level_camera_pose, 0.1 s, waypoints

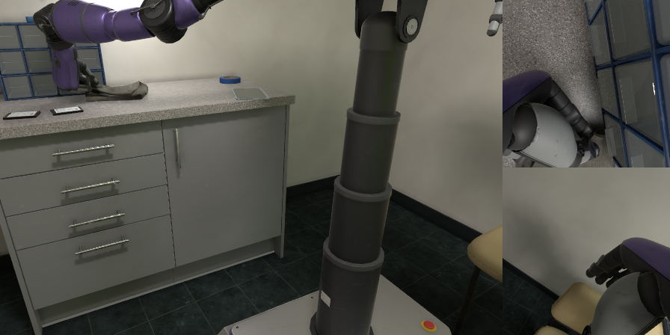R 846 33 1242, 0 100 0, 89 0 46, 168, tips 26 -19 216, 37 182 218, 7 183 219, -22 184 213, -49 181 180. L -694 269 1572, 36 48 80, 48 -83 29, 0, tips 25 -71 217, 30 -95 221, 12 -79 110, -18 -75 98, -39 -73 89. Camera 1231, 0 39 92, 100 0 0
R711508561500600500589500546168t500500500i500500500m500500500r500500500l500500500 L326567643536548580548417529000t500500500i500500500m500500500r500500500l500500500

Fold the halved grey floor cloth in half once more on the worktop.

L327567643536548580548417529000t505466486i506541482m500501501l501500500
